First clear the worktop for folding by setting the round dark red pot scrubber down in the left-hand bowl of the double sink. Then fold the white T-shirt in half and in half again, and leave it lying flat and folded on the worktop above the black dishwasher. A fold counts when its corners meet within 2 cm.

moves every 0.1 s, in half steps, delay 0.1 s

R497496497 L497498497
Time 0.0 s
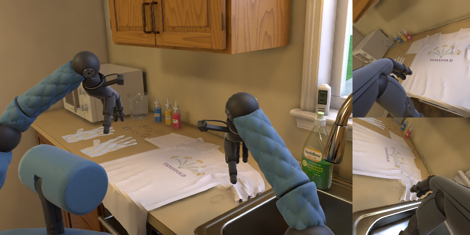C517 R534600454500600500513500599096t517487622i529606624m506607625r482607621e556604378 L448578495500600500487500401096t517513622i529394623m506393625r482393621e380573462

R496490495 L496490495e509506511
R496474493502500499500e496476493 L496474493502500499500e520506520
R498458491e494456487 L497458490e522492510
R498450494e493444485 L496450493e519474494
R497454500e492442488 L497454497e514468488
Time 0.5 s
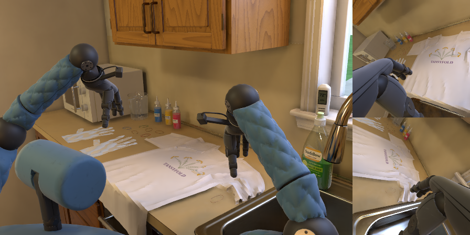C517 R534594453500600501513499599096t517487622i529606624m506607625r482607621e555598376 L448572493500600500487501401096t517513622i529394623m506393625r482393621e382572463

R498464504e496450493 L498468504e509472495
R498482507e502470499 L498484510e505486503
L498496507
R498500501 L497500503500500500500
R499496498500500500500
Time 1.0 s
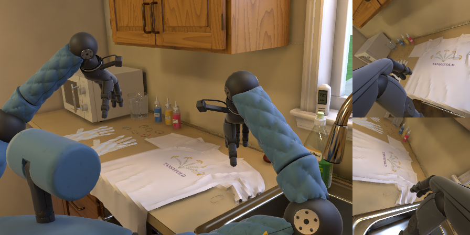C517 R534589455500600500513500599096t517487622i529606623m506607625r482607621e554588374 L448567495500600500487500401096t517513622i529394623m506393625r482393621e384566462

L498494494500500500500
hold
Rm500498500
Rm500481499r501490501
Rm500456486r504458495
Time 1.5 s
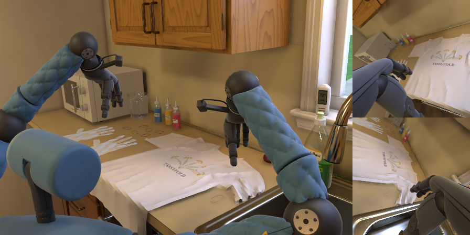C517 R534589455500600500513500599096t517487622i529606623m506602625r482605621e554588374 L449566495500600500487500401096t517513622i529394623m506393625r482393621e384566462

Ri500499500m500445464r505437468
Rm500458457r504448448
Rm500481469r501477454
hold
Rm500499494r500500493
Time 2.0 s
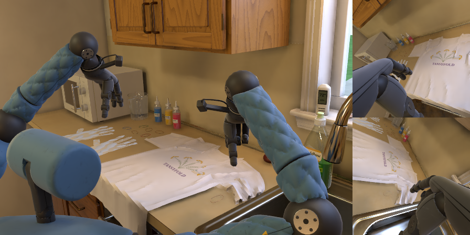C517 R534588455500600500513500599071t517487622i529605624m506544580r487540569e554588374 L449566495500600500487500401096t517513622i529394623m506393625r482393621e384566462

Rm500500495r500500497
hold
R500498497r500500499
R507502496501502502500
R516506497503504503500e506514498
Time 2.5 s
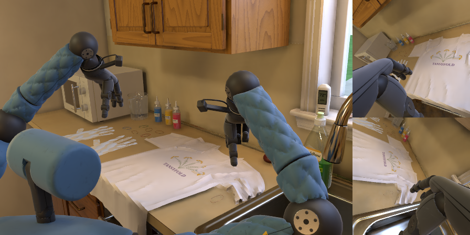C517 R534589454500600500513500599071t517487622i529605624m506544575r487540567e554588374 L448566495500600500487500401096t517513622i529394623m506393625r482393621e384566462

R520508499503504503500e507516496
R526510499504504505500e510520497
R530516501502504506500e513528497
R533522501502504506500e514534501
R535526504504506505500e515538503
